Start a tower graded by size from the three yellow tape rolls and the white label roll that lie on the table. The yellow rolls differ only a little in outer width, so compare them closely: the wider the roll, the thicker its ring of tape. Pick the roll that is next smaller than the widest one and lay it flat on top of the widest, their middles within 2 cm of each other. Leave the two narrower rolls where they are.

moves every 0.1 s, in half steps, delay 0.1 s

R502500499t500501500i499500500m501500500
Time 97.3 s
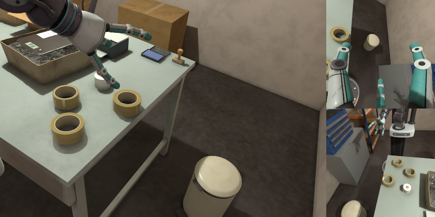C539 R487563370566562542560491420119t500431623i559534623m441534623e413491322

R499510509501498502500t500512500i490494500m510494500
R493524522500494504500
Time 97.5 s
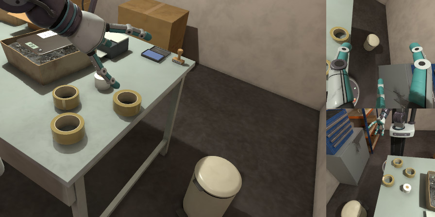C539 R487564371566562543560492420116t500435624i556532624m444532624e413491323

R485546534498490507500t500510499i491495499m509495499
R475564540498488511500t500506499i491495499m509495499
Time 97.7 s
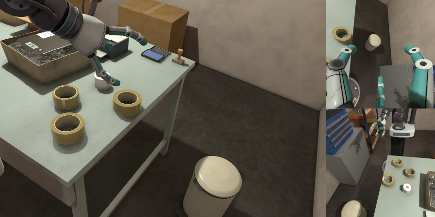C539 R485568374563564545563492423100t500443623i549528623m451528623e417491326

R465576544497488514500t500506500i490494500m510494500
R461580543494488517500t500505500i489494500m511494500
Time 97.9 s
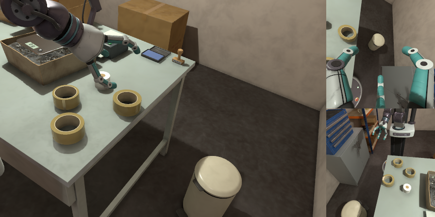C539 R482577379558567546566495425089t500447623i543525623m457525623e422493331

R459586538493490520500t500506500i489494500m511494500
R457590534493492522500t500507500i490494500m510494500
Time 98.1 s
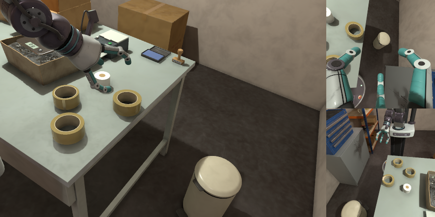C539 R478583382552571547569497427080t500450623i538522623m462522623e425493333

R457592532492494523500t500508500i496497500m504497500
R456588530491494521500t500509500i496498500m504498500
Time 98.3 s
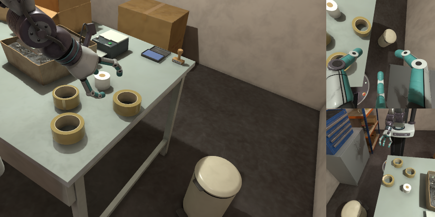C539 R474593385546576546570500429068t500454623i533519623m467519623e430497340

R454586524491494521500t500509500
R453588516488496520500t500503500i494497499m506497499
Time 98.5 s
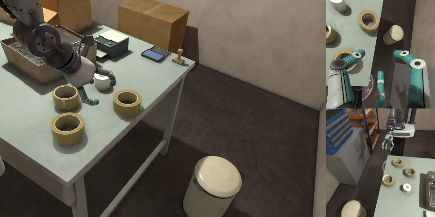C539 R468605389537582543572504431060t500461623i531518623m469518623e436503352

R452588510489496517500t500514498i480488494m520488494
R451586506491494514500t500506499i493496499m507496499
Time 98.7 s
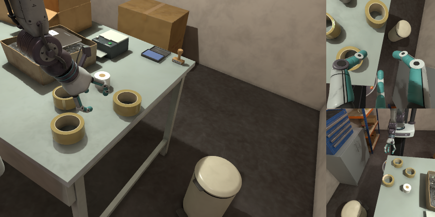C539 R464613389533585541572505431055t500463623i528516623m472516623e438506355

R452582499490494513500t500500501i505503501m494503501
R456574491491496510500t500495501
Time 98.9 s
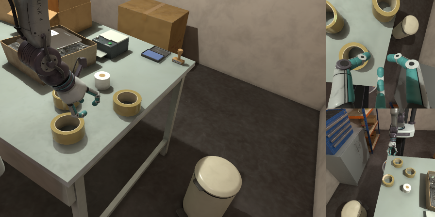C539 R459622390528588538574506433038t500470622i520511621m480511621e441513363

R463560489496498506500
R473544485499498503500t500499500
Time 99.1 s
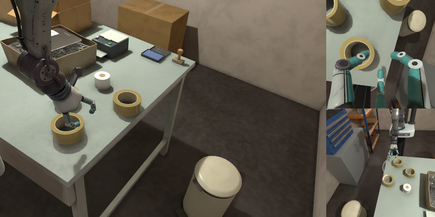C539 R455630389524590536574507433052t500466623i527516623m472516623e442519369

R482526488
R493510494500498500500
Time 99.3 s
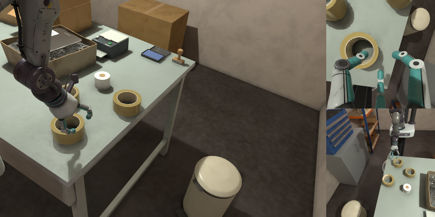C539 R452634388523590536575507434055t500465623i529517623m470517623e443525372

hold
hold
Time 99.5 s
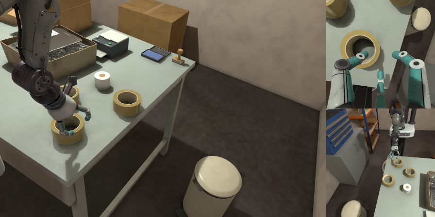C539 R452635387523590536575507434055t500465623i529517623m470517623e443526374

R499498498
hold
R499502498
R500514500
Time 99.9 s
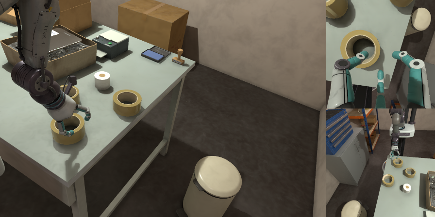C539 R451635387523590536575507434055t500465623i529517623m470517623e443527374

R500526500
R497534499
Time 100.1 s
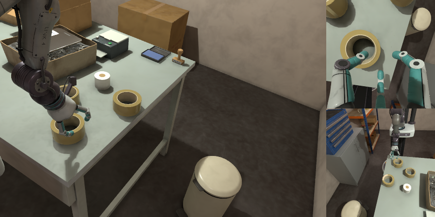C539 R451637387523590536575507434055t500465623i529517623m470517623e444530375

R497536499
R499536498
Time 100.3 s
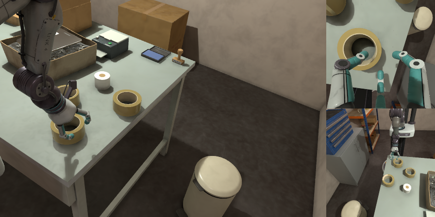C539 R451640387523590536575507435055t500465623i529517623m470517623e445534377

R499532496500498500500
R500526496
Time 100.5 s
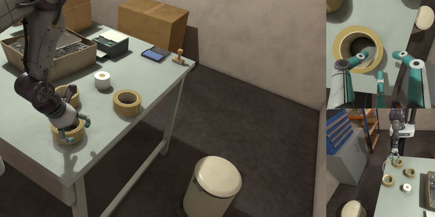C539 R451644387523590536575507435055t500465623i529517623m470517623e446538379

R501520497500500500500
R501512497
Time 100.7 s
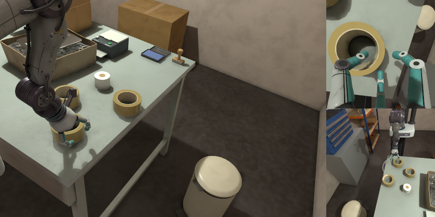C539 R451646387523590536576507435055t500465623i529517623m470517623e446540379

hold
hold
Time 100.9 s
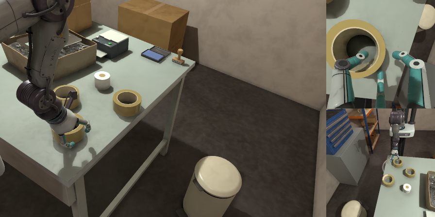C539 R451648387523590536576507435055t500465623i529517623m470517623e446541380

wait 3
R501498497
hold
hold
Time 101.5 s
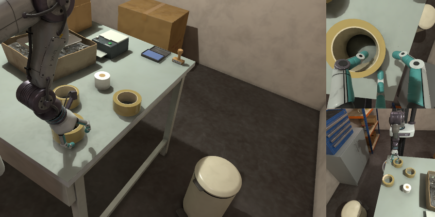C539 R451648387523590536576507435055t500465623i529517623m470517623e447541380

Rt500501500i499500500m501500500
R502504499t500512500i490494500m510494500
R502508499
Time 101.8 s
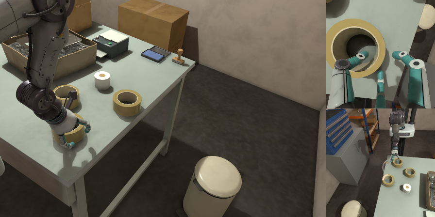C539 R451648387523590536576507435050t500469623i527516623m472516623e447542380

R502510499t500512500i490494500m510494500
R501510497t500512500i490494500m510494500
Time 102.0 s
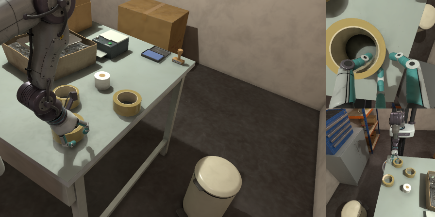C539 R451649387523590536576507435036t500476623i521512623m478513623e447542380

R501508497t500512500i490494500m510494500
Rt500506500i491495500m510494500
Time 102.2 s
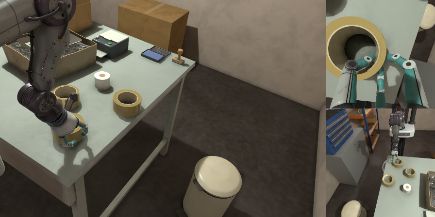C539 R451650387523590536576507435024t500482624i516509623m483510623e447543380

Rt500501498i498499498m502499498
R502498499t500507495i491495493m508495494
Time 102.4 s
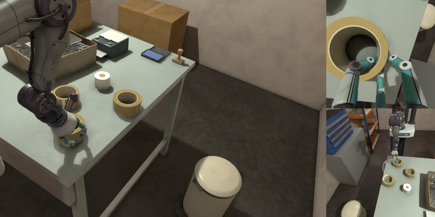C539 R451650387523590536576507435017t500484624i513508624m487508624e447544380

R502488499t500515491i484491488m515491488
R503472501t500517491i483490488m517490488
